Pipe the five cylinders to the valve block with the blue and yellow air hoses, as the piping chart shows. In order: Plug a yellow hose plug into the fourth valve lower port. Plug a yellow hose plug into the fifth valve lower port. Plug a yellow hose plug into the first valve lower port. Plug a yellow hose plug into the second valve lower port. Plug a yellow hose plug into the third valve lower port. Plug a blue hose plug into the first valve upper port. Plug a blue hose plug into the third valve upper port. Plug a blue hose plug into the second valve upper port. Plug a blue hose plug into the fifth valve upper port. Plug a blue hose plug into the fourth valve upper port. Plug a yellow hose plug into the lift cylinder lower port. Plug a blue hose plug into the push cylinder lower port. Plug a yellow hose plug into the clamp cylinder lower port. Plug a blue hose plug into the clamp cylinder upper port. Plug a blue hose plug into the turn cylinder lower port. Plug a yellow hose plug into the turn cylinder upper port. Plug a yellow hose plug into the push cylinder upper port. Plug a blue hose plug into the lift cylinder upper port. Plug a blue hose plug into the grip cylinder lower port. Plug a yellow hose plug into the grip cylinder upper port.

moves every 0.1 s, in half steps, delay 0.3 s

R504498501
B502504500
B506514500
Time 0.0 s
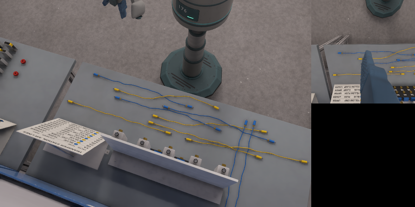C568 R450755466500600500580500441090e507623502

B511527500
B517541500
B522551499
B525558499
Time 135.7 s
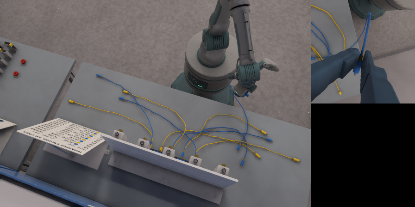C568 R588805385520597511575478562009e568713468

R396526448496534505500
R394526448497532503500
R394528448496532505500
R392526449496534505500
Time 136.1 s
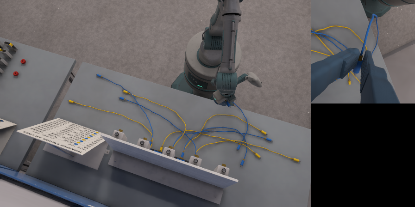C568 R568811375520598505588480542009e565714460

R394524450496534505500
R394524450499534504500
R394526450499534504500
R394528450498534506500
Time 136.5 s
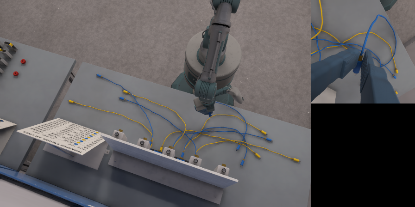C568 R547816365519598499596481521009e560716450

R394528450498534506500
R394528448498534506500
R392528447499534504500
R395528446499532504500
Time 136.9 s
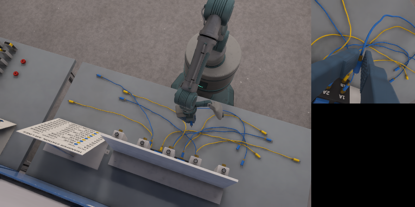C568 R526822355517598495599483498009e551721438

R399532447499530504500
R419544448496524505500
R441558450497516503500
R464562457499508504500
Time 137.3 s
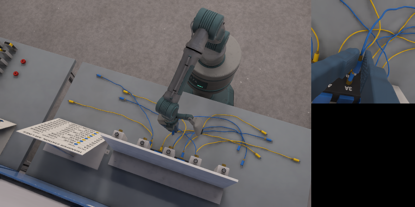C568 R505828345514599492596485476009e540729427

R481554466
R493532479
R500510494498500501500
hold
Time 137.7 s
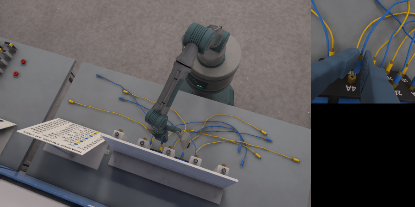C568 R496840336512599491594486468009e533737417

hold
hold
hold
R499498498
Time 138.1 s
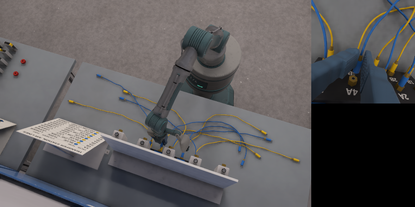C568 R496841335511599490594486468009e533738416

R496496493
R495496488
R495496488
R497498489
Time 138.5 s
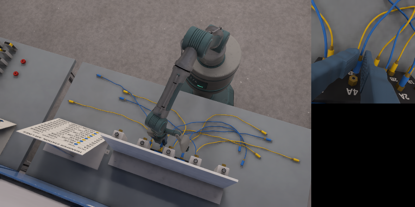C568 R495841334511599490594486468009e533739416

R497498489
R496498486
R494498486
hold
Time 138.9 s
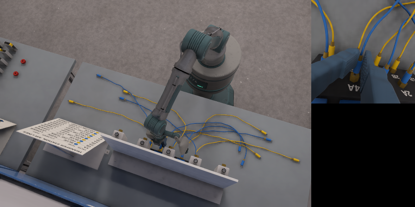C568 R494841332511599490594486468009e532740414

R496498491
R500498500
R502500507
R504500509
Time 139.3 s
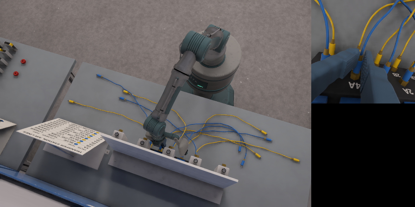C568 R494841331511599490594486468009e531742413

hold
hold
R502498507502500499517
hold
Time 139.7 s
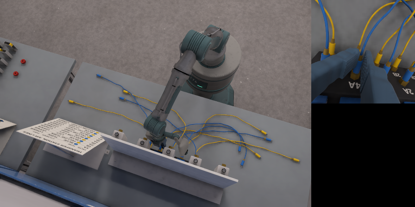C568 R494841331511599489594486468009e532740414

R501498504
hold
R500498500
R501496502
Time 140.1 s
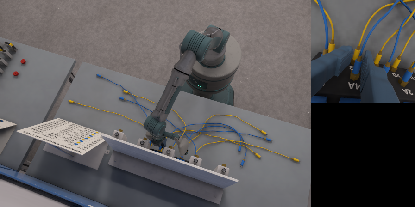C568 R494841331511599490594486468026e532741414

R506492510
R509484519
R512464532
R517446544
R530438550498496499500
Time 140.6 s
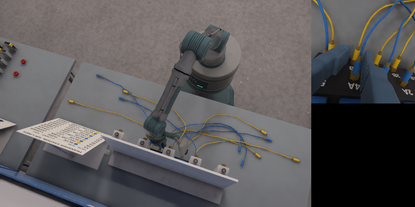C568 R495840332511599490594486468026e533739415

R548444551499490498500
R575466537501480496500
R597488525502472494500
R612508515502468494500
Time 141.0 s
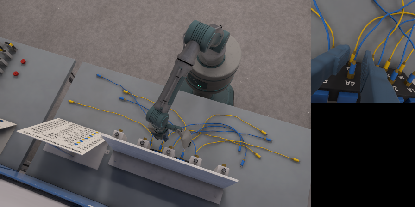C568 R499831340512599489594486470026e538731425

R614514515502466494500
R616514516502466494500
R615514513502466494500
R615512511502466492500
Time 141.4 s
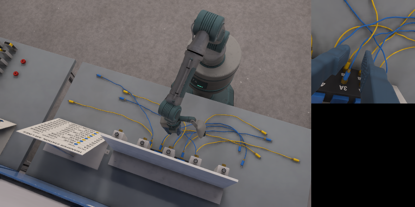C568 R518829345516598492598483488026e546726428

R615514513504466493500
R614512515504466493500
R614510515502466494500
R615508513502466492500
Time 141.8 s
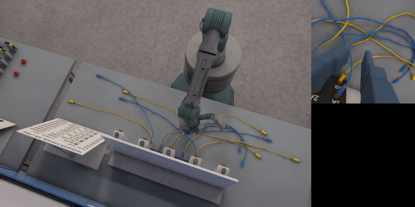C568 R541832347521598498597480511026e554725429

R615506513504466493500
R613508511504466493500
R612508508504466495500
R613510511504466495500
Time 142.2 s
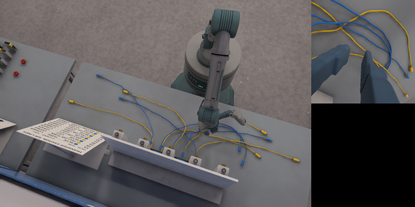C568 R564835349524597505591476533026e561725427

R615508513505466495500
R617508514505466495500
R617508512504468495500
R617510512504468495500
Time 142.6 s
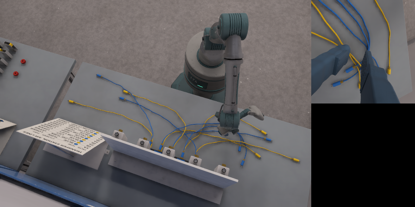C568 R587837351524596514580473553026e570727423

R613512513505468495500
R601518511505470495500
R585526509504474495500
R554536509503484497500
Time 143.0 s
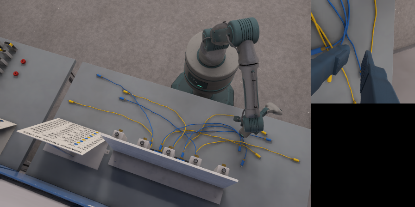C568 R610840353521595522565469569026e580731418

R528540506501492498500
R505528504
hold
R499498502
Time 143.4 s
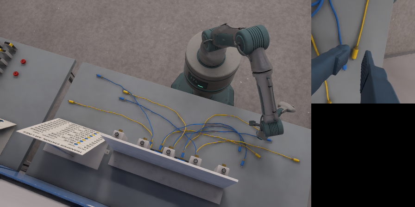C568 R625846354519594528553466577026e587736413

hold
R499498502500500500500
R501510504500500500488
R506530508
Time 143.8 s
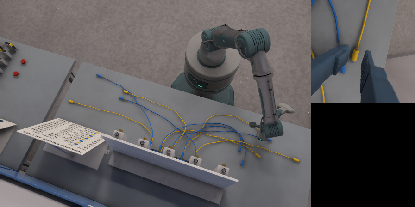C568 R626849354519594528553466578026e588736412

R509544511
R507542506
R503534505
R499526502
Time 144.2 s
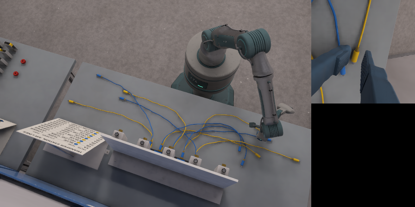C568 R626853355519594528553466578014e589738411

R499518504
hold
hold
R499506504500500500493
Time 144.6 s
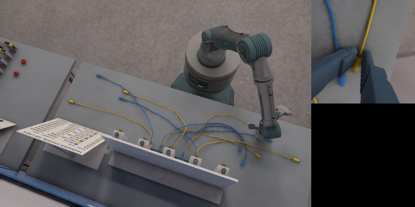C568 R627859355519594528553466578014e590740408

R499506504500500500493
R499506504500500500493
hold
R497500503500500500495
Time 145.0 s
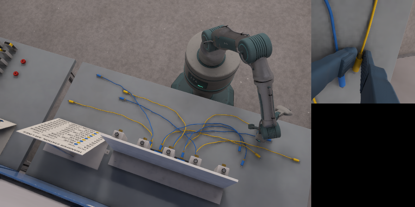C568 R627859355519594528553466578013e590740408

R492472500500500500495
R484438498500500500495
R474414495
R468420495
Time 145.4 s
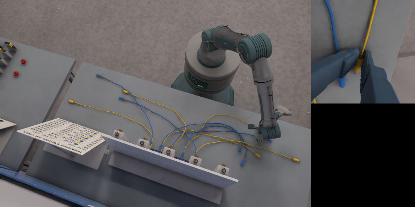C568 R626858355519594529553465577010e589740409

R476452495
hold
hold
hold
